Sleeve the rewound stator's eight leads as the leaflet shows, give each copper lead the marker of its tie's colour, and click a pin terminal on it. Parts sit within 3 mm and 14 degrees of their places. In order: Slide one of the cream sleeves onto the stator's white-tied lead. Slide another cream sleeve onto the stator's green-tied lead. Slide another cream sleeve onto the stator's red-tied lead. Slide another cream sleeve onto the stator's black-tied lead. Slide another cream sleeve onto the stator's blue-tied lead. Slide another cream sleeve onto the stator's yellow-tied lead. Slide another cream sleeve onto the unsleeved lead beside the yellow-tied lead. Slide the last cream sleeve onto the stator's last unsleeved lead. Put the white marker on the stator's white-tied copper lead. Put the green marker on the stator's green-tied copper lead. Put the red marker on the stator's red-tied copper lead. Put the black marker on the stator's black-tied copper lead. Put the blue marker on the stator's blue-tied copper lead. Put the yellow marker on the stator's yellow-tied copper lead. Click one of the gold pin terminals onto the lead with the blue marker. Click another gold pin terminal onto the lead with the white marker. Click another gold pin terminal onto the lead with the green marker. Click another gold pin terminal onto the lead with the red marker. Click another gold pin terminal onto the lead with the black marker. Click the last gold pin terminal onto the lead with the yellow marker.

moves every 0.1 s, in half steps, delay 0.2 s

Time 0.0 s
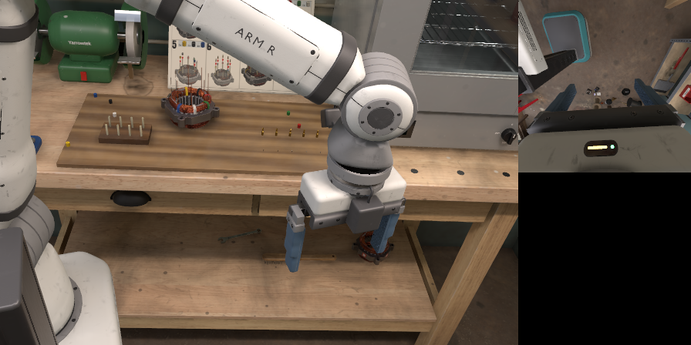C539 R534623359498600501594501533110e447530364

hold
B504500496
B513500484
B525499467
B536499448
R499500503 B545499434
R499500498 B550499422
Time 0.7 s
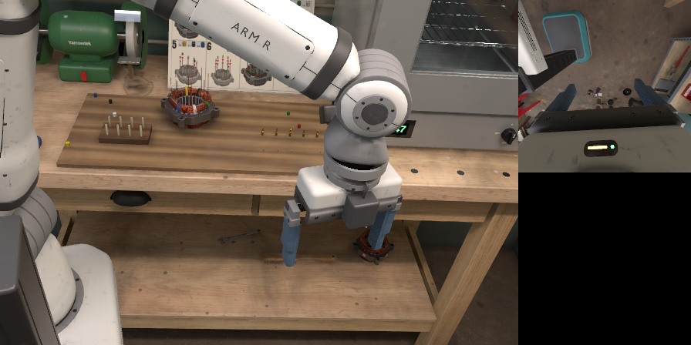C539 R533623362498600502596501529110e446530369

B551498413
B547498412
R501500497 B540499417
B529498428
B516498445
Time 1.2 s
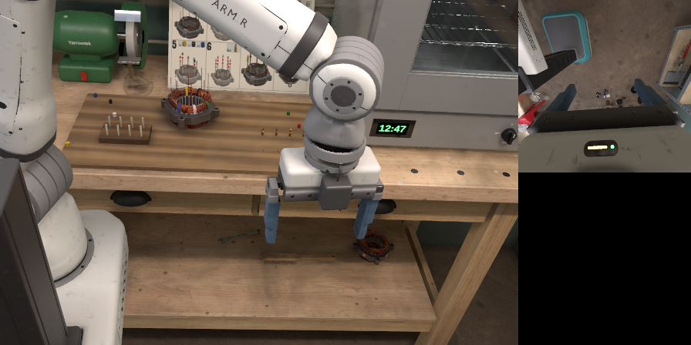C539 R527623368498600502599501513110e443530389

hold
R500500496
R501500502
hold
hold
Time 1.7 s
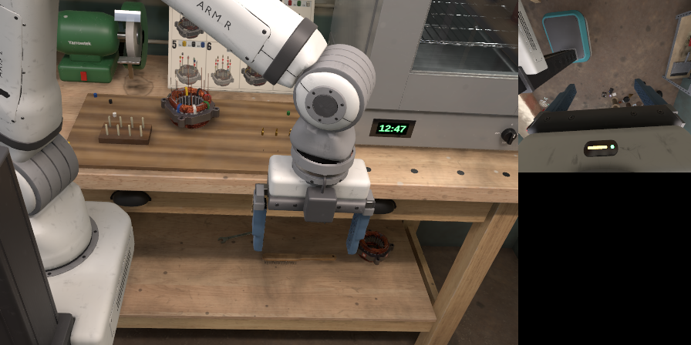C539 R524623362499600502600501503110e443530394

hold
hold
hold
hold
hold
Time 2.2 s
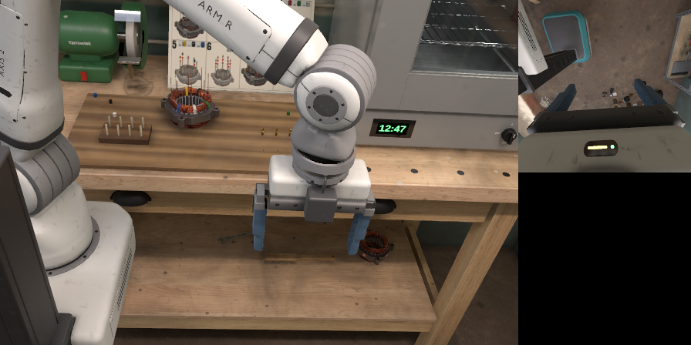C539 R524623362499600502600501502110e443530394

R499500503500500500460 B500500500
R493500512500500500460
R485500524500500500460
R470500543500500500460
R455500564500500500460
R444502583500500500460
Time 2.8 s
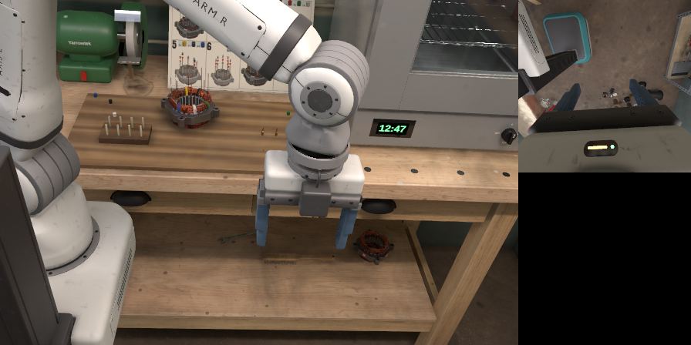C539 R522623366499600502600501502088e441530395

R438502592500500500460
R435502596500500500460
R435502596501500502460
R435502598501498502467
R436502597
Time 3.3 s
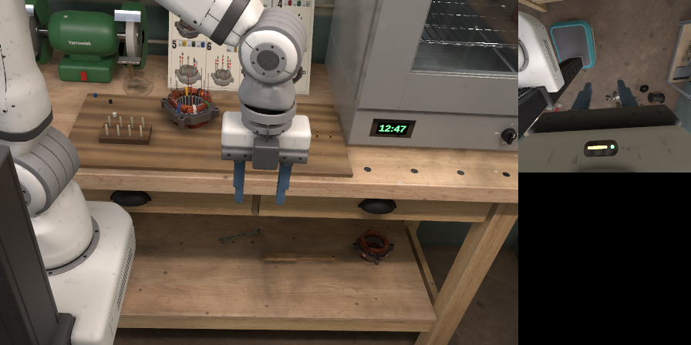C539 R508623387499600501600501502043e425528402

R436502597
R434502597
R434502597503500501500
R435502596
R436502597
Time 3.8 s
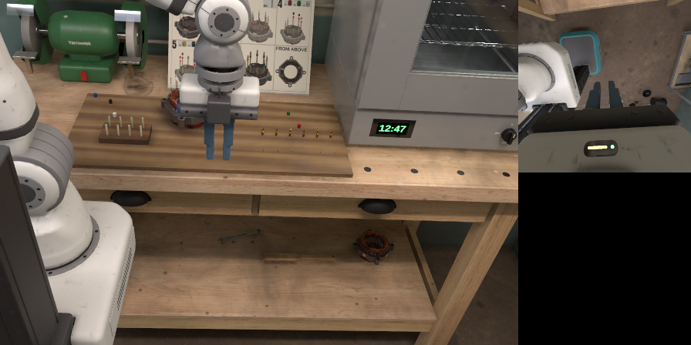C539 R492624412499600501600501503014e408528401

R437502599
R435502598
R435502598
R435502598
R437502599
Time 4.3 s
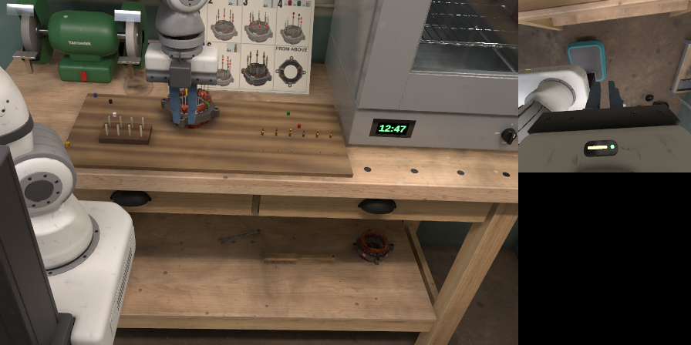C539 R476625437499600501600501503014e403530391

R437502599
R436502600
R435502598
R435502598
R435502598
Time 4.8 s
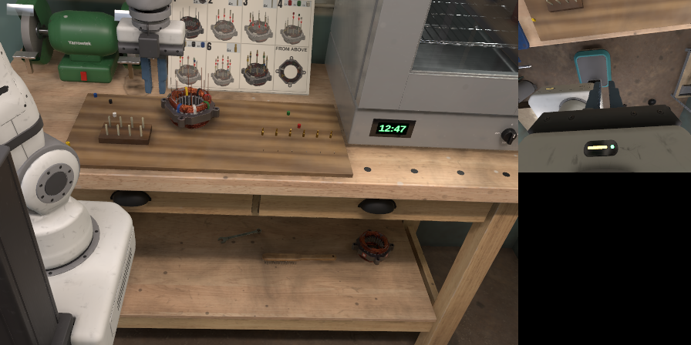C539 R460625461499600501600501503014e413529388

R434502601
R434502601501498502500
R436502600
R436502600
R436502597
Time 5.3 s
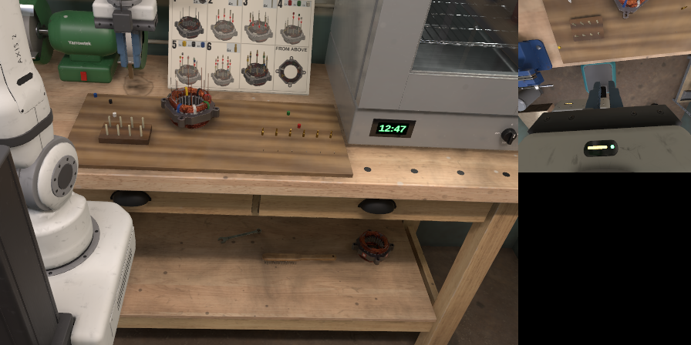C539 R443626486499600501600501504014e422527402

R441504590
R451504576
R466502555
R479500535
R491498515
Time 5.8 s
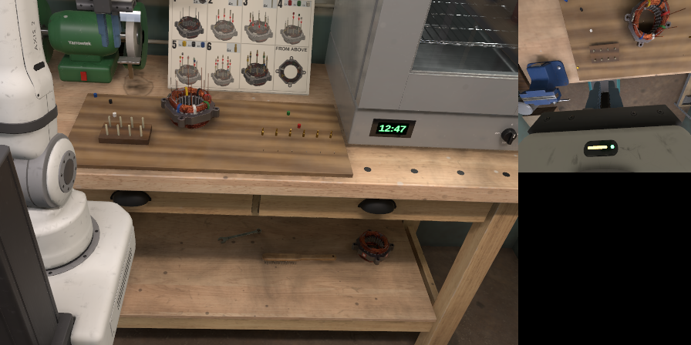C539 R429627507499600501600501504014e423529421

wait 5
R500500500
hold
hold
R500502500
R504508502
R509518504
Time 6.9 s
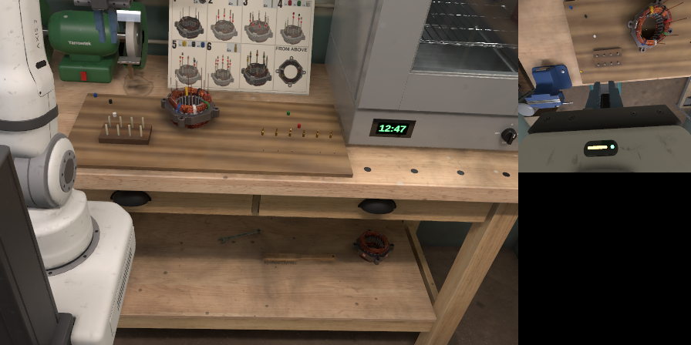C539 R427627511498600502600501504014e423530425

R516540506
R521564510
R526584512
R529594512
R529598512
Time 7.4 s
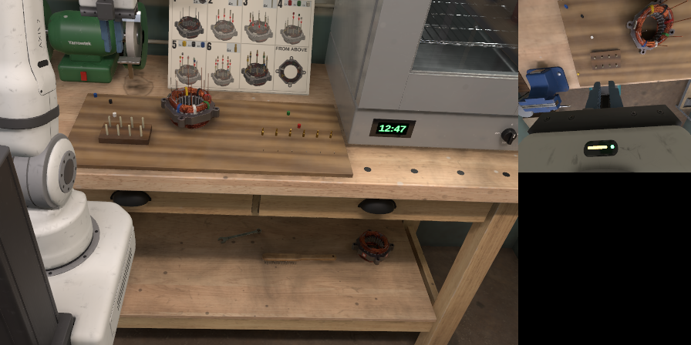C539 R431637512498600502600502504014e425532433

R529598512
R529600512
R526596512
R523584509
R516568506
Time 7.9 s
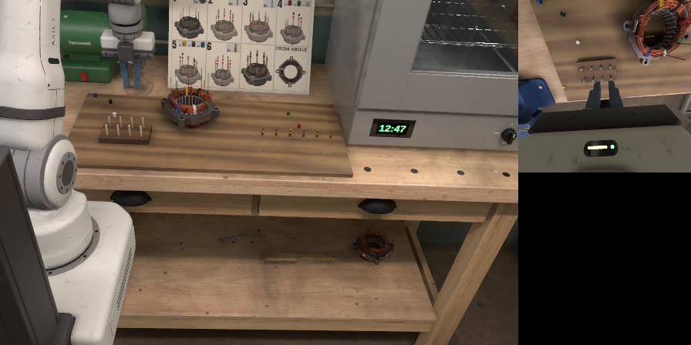C539 R438659515498600501600502504014e428538446

R509548504
R504530500
R502514499
R500506500
hold
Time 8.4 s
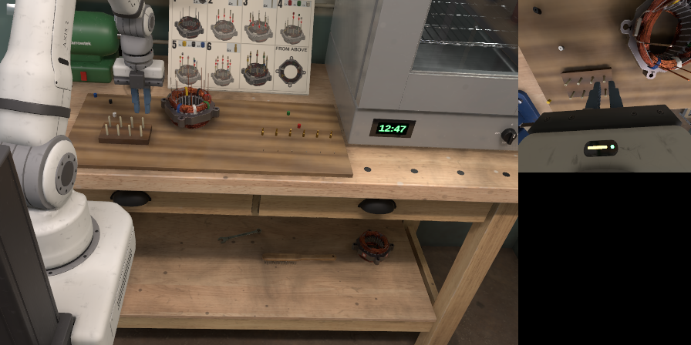C539 R441676516498600502600502504014e431545458

hold
hold
R499502498
R499508498
R499516498
R500522500
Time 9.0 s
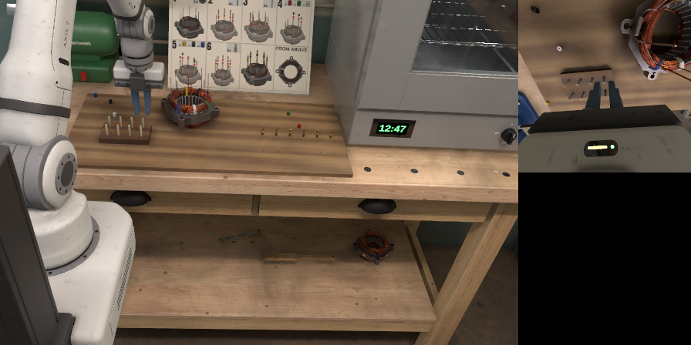C539 R441676517498600502600501504014e431545458

R500528500
R500526500
R497518499500500500486
R497510499
hold
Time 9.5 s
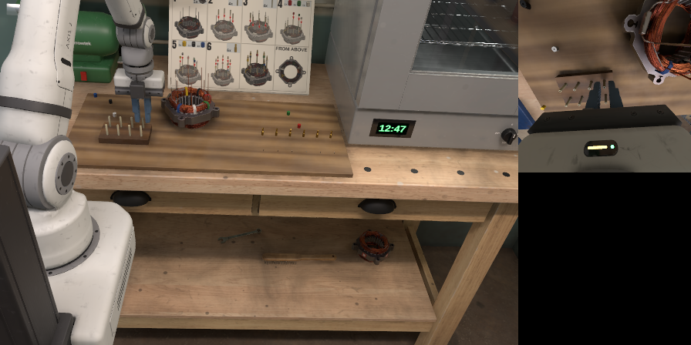C539 R441682516498600502600501504014e432547462

R502500499
hold
hold
hold
hold
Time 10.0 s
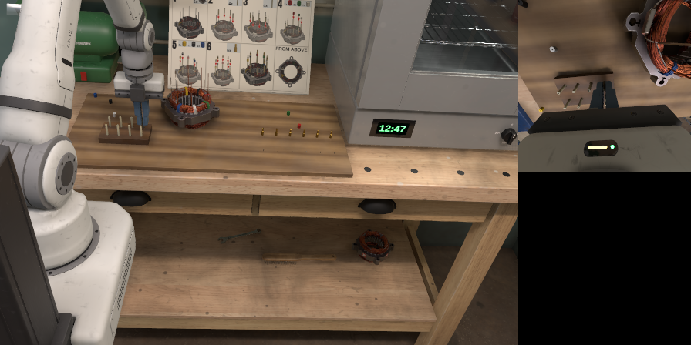C539 R441683516498600502600501504004e432548462

R500496500
R500486500
R501472502
R509450504
R523430507
R542418511
R557414516
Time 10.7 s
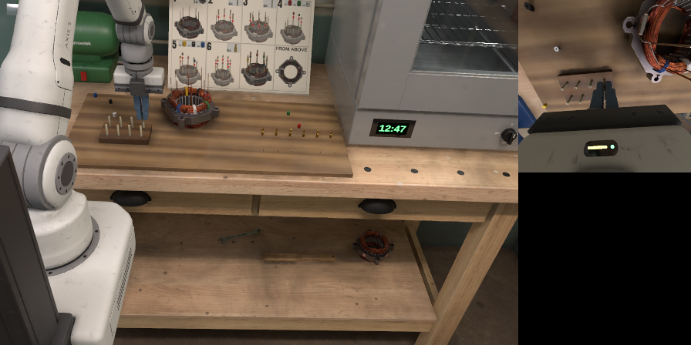C539 R441678517499600502600501504004e432545459

R569418520
R573422522
R576426523
R573432522
R564448519
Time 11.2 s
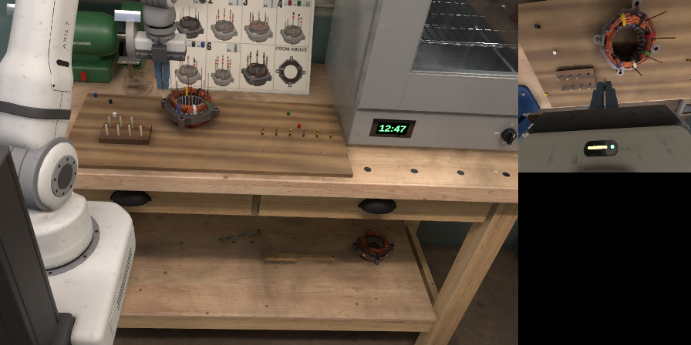C539 R458655521498600502600502504004e437540449

R548466512
R528486506
R512502504
R504508502
R500508500
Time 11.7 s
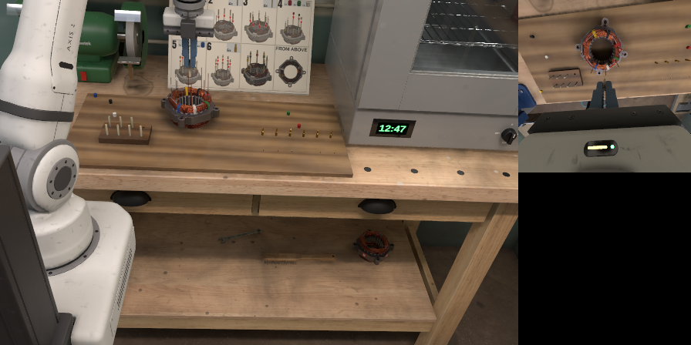C539 R470645524498600502600502504004e440541449

hold
hold
hold
hold
hold
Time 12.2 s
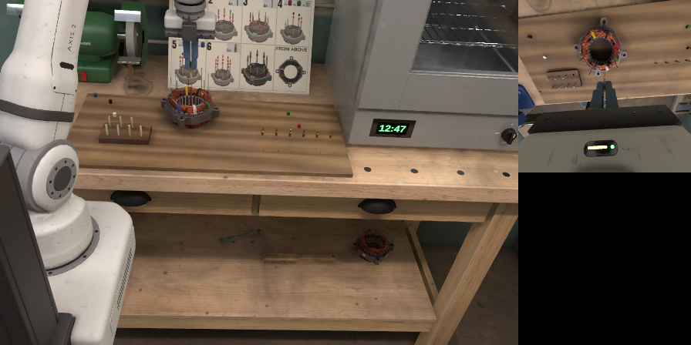C539 R470647524498600502600501504004e441541449

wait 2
R500502500
R500508500
R502516499
R502516499
R502512499
R499508498
R499508498
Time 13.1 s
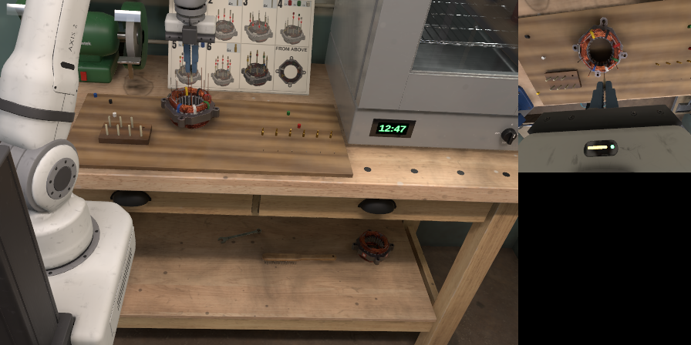C539 R471649525498600502600501504004e441542450

hold
hold
hold
R500502500
R500514500
R500532500
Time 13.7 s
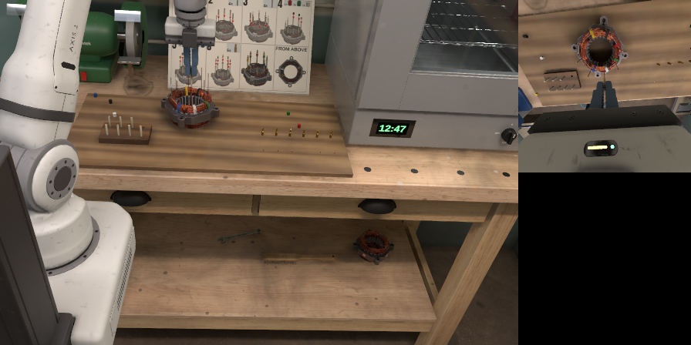C539 R471651524498600502600501504004e441542451

R500556500
R500568500
R500560500
R500540500500500500514
R500518500502500499510
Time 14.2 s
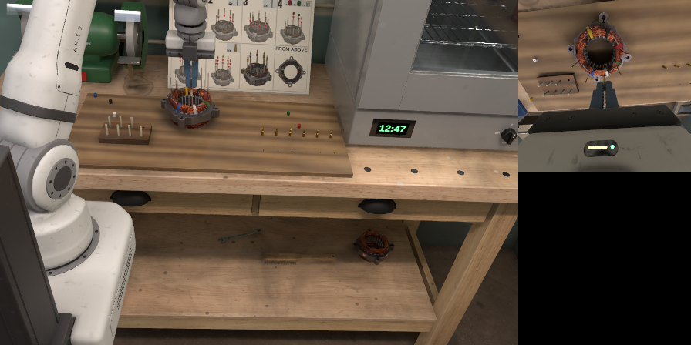C539 R471661524498600502600502504004e443545455

R500506500
hold
hold
hold
hold
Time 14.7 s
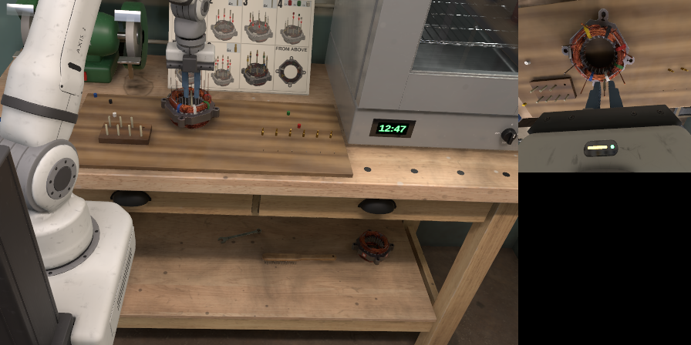C539 R471666524499600502600501504014e444547458

hold
R502496499
R500484500
R500468500
R499448498
R495440496
R478454488
R458480475
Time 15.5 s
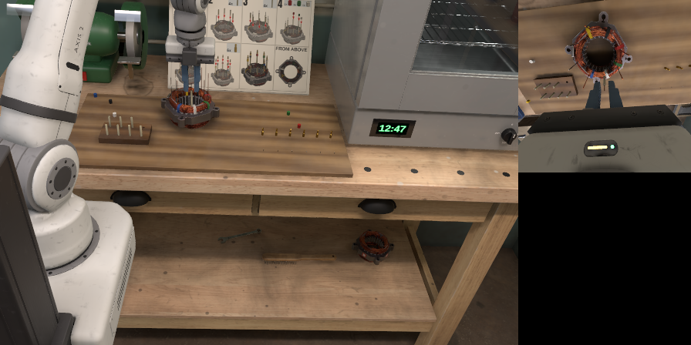C539 R471660524499600502600501504014e443545455

R433512462
R419536452
R413554449
R417562451
R427566456
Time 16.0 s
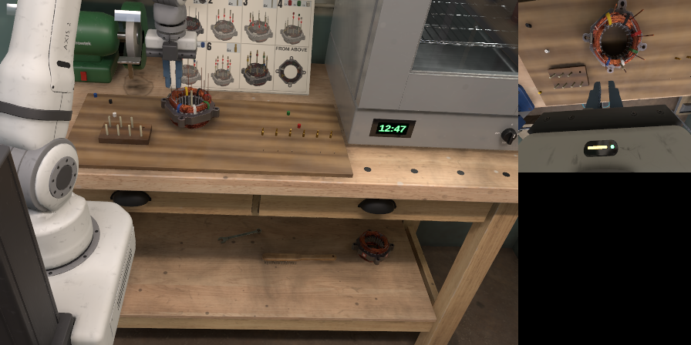C539 R456659516499600502600501504014e435539448

R441562464
R464550478
R485536491
R496520498
R500510500
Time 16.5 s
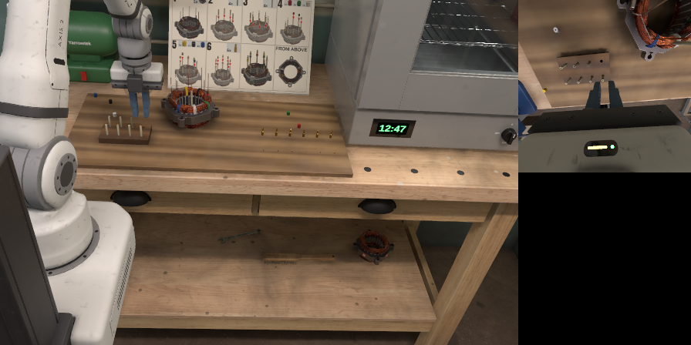C539 R442673508499600502600501504014e431540451

hold
hold
hold
R500504500
R500510500
R499520498
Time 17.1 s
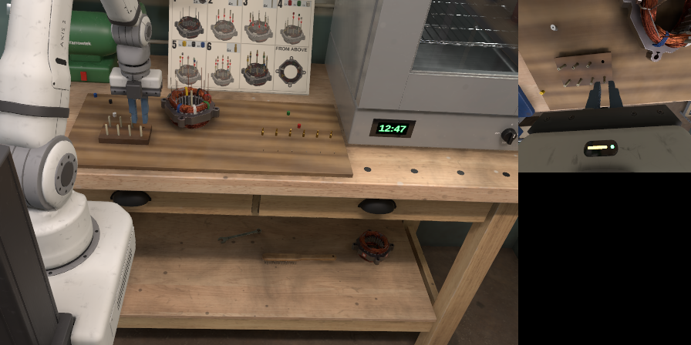C539 R441676507499600502600501504014e431541453

R501528497
R501528497
R500522500500500500486
R500514500
hold
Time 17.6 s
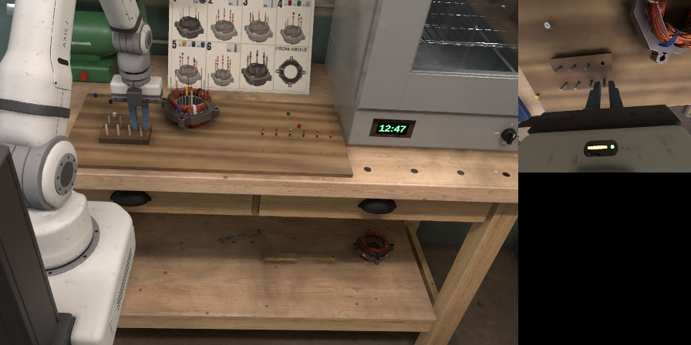C539 R441681507499600502600501504014e432544457

hold
hold
hold
hold
hold
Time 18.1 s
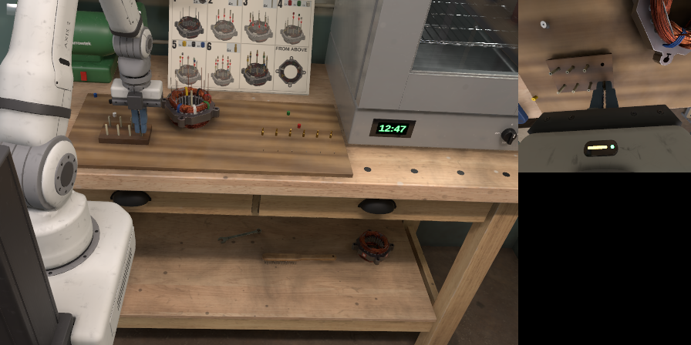C539 R441683507499600502600501504004e432545458

R500498500
R500486500
R500470500
R507446503
R515426509
R533416522
R550416530
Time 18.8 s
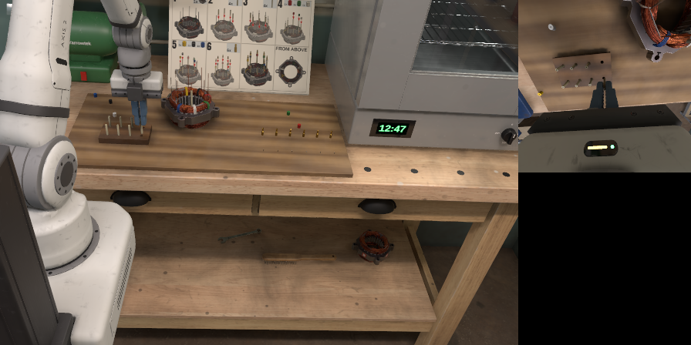C539 R442675508499600502600501504004e431542453

R565424539
R573432544
R578440548
R579446549
R580452551
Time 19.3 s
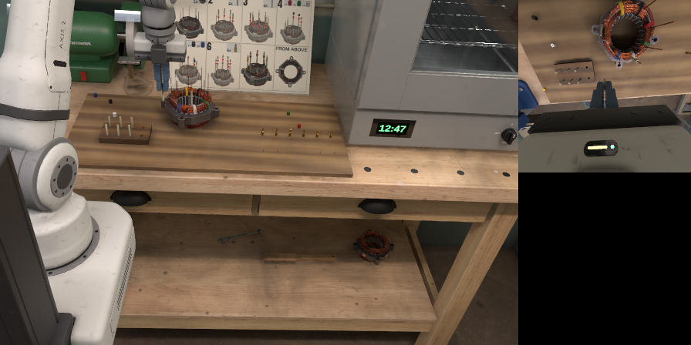C539 R457656516498600502600501504004e435538446

R579460549
R569470541
R551482532
R528498518
R512508507
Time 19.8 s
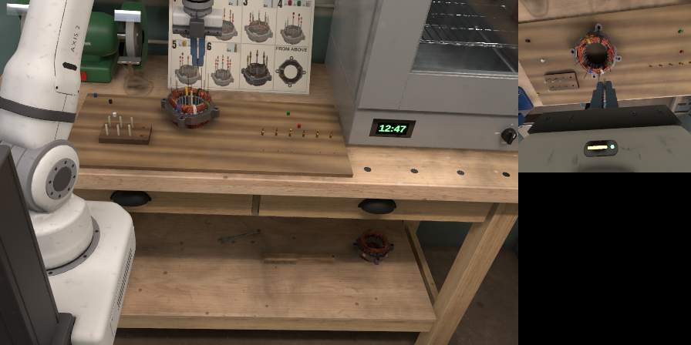C539 R476645528498600502600501504004e442542451

R503510501
R500506500
hold
hold
hold
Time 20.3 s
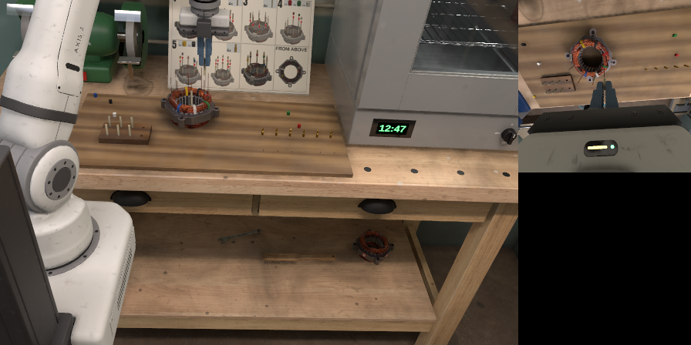C539 R478646530499600502600501504004e444544454

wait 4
R502502499
R501510497
R501516497
R499516498
R500510500
R499508498
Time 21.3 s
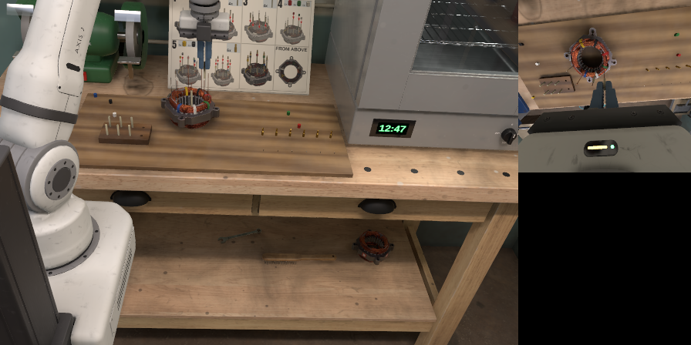C539 R478649529499600502600501504004e445545454

R500506500
hold
R500502500
hold
hold
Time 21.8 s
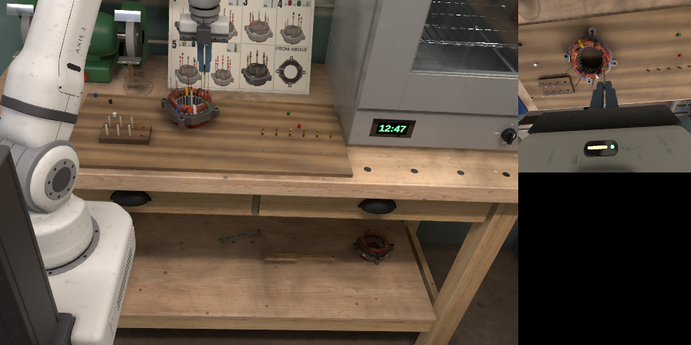C539 R478650529499600502600501504004e445545455

hold
R502508499
R502522499
R500544500
R500566500
R500568500
R500552500500500500514
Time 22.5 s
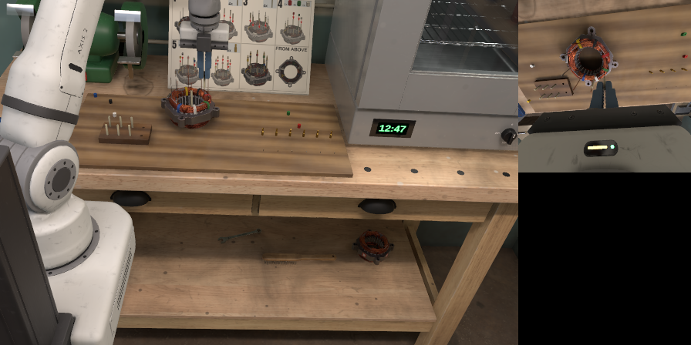C539 R478657529499600502600501504004e446547456

R499528498500500500510
hold
R500502500
hold
hold
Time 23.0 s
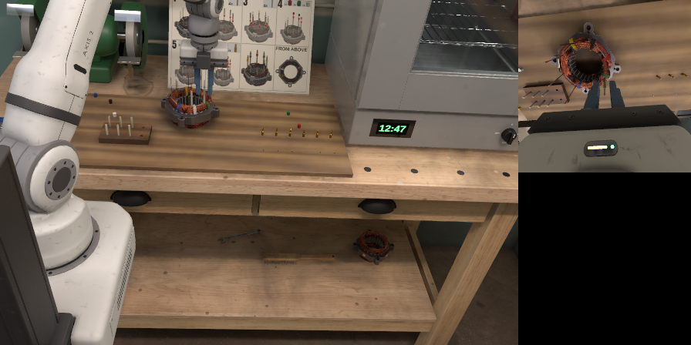C539 R478666529499600502600501504018e448551461

hold
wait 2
R500496500
R500484500
R500468500
R499444498
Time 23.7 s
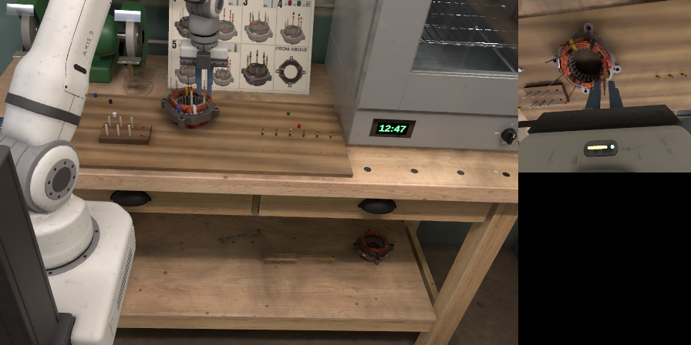C539 R478666529499600502600501504014e448551461

R492432495
R472440489
R446464482
R418494476
R401516471
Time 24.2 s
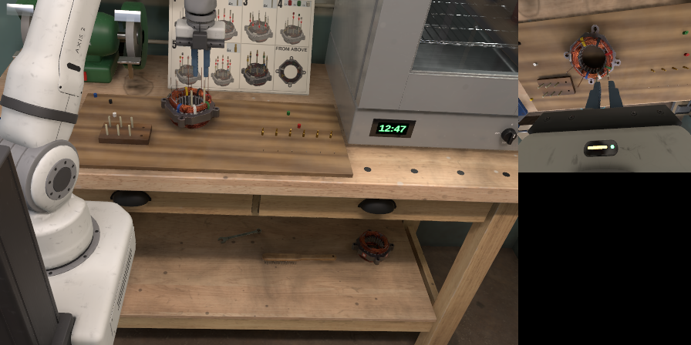C539 R473652527499600502600501504014e443544453

R394534468
R397544468
R402554470
R410560470
R423566476
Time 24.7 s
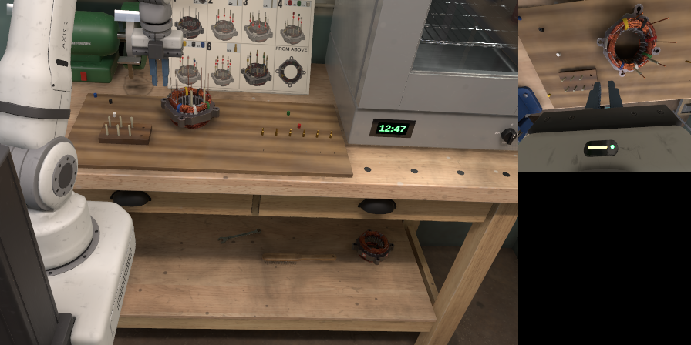C539 R450659521499600502600501504014e434541450

R439564482
R465552489
R485534495
R498520497
R500510500
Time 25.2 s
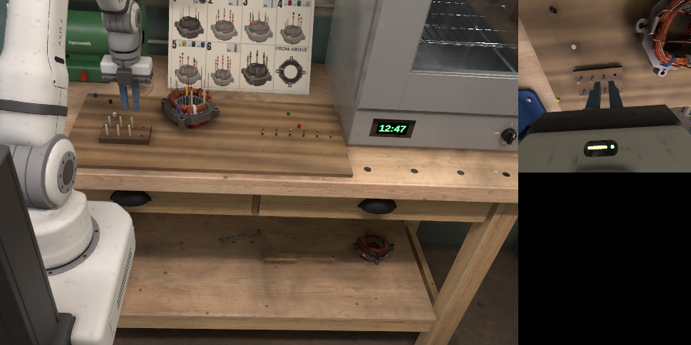C539 R434674516499600502600501504014e428543456

hold
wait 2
R500500500
R500508500
R500516500
R499524498
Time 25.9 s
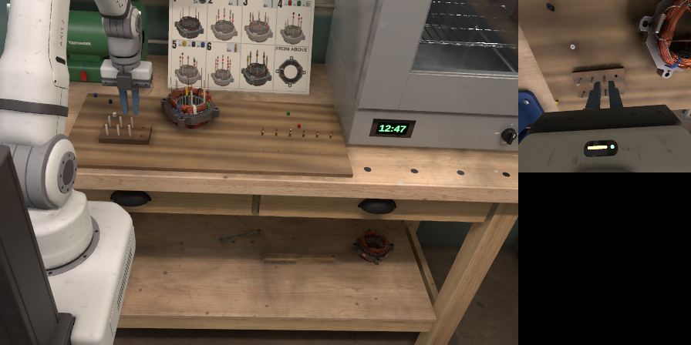C539 R434676516499600502600501504014e428544458

R500526500
R499526498
R500520500500500500486
hold
R500502500
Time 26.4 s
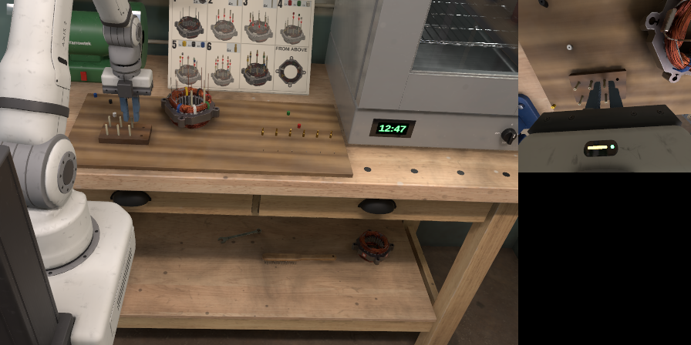C539 R434682516499600502600501504014e428547462

hold
hold
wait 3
R500498500
R500488500
R502472499
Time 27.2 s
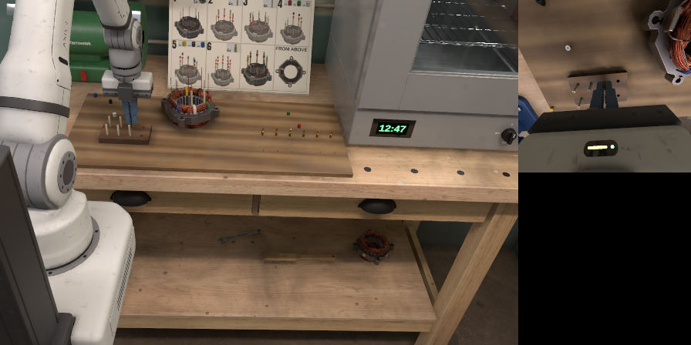C539 R434683516499600502600501504004e428547462

R506446501
R513426506
R527414513
R542412521
R557418530
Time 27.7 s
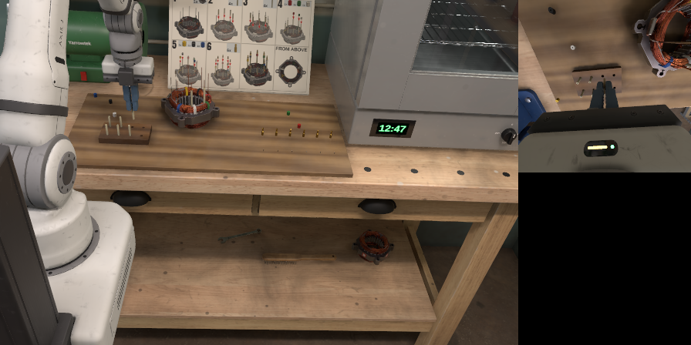C539 R436671517499600502600501504004e428543456

R569426534
R576434537
R580440539
R583448542
R587458544
